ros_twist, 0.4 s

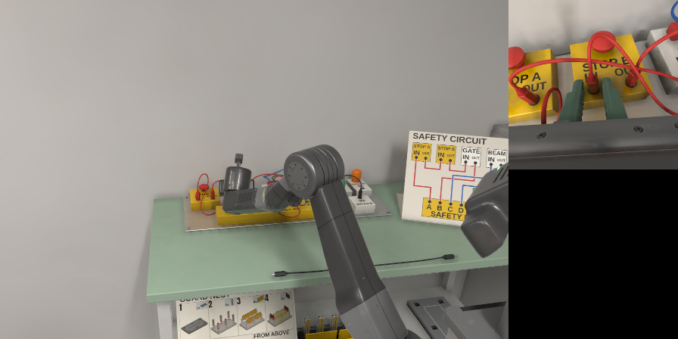R 778 224 901, 79 -10 -61, -12 -99 0, 22. Base. Camera -498 411 1575, 89 -17 -41, -18 -98 2

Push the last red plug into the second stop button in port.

twist: {linear: {x: -0.009, y: 0.001, z: 0.012}, angular: {x: 0.00, y: 0.00, z: 0.00}}
gripper: {position: 0.023}
cmd_vel: {linear: {x: 0.000, y: 0.000}, angular: {z: 0.000}}
